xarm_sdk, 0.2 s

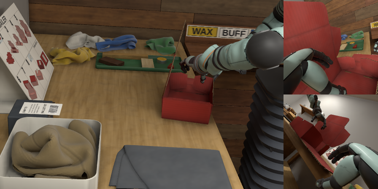R 309 -292 9, 53 51 -68, 49 47 73, 52, tips 13 7 105, 18 71 105, 3 72 106. L 409 -9 123, -17 -54 -83, -71 65 -28, 58, tips 12 -4 105, 18 -75 105, 4 -74 105. Base. Camera 615 1386 645, -2 -92 -40, -100 -1 7
right.set_servo_cartesian([309.1, -292.3, 8.6, 132.7, 0.2, 133.7])
right.set_gripper_position(543)
right.move_thumb(12.9, 7.4, 104.6)
right.move_index(18.1, 71.3, 105.1)
right.move_middle(3.5, 71.7, 105.6)
left.set_servo_cartesian([408.8, -9.4, 123.3, -161.5, -29.4, -141.9])
left.set_gripper_position(613)
left.move_thumb(12.5, -3.7, 104.5)
left.move_index(17.8, -74.6, 105.4)
left.move_middle(3.9, -74.3, 105.0)
base.move(0.0, 0.0, 0.0)

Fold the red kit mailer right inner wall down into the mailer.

right.set_servo_cartesian([313.7, -286.5, 2.9, 133.1, 0.1, 133.6])
right.set_gripper_position(545)
right.move_thumb(13.0, 7.2, 104.6)
left.set_servo_cartesian([408.0, -36.4, 121.4, -162.0, -33.9, -135.2])
left.set_gripper_position(614)
left.move_thumb(12.8, -3.6, 104.6)
left.move_index(17.4, -74.6, 105.3)
left.move_middle(3.9, -74.5, 105.0)
base.move(0.0, 0.1, 0.0)
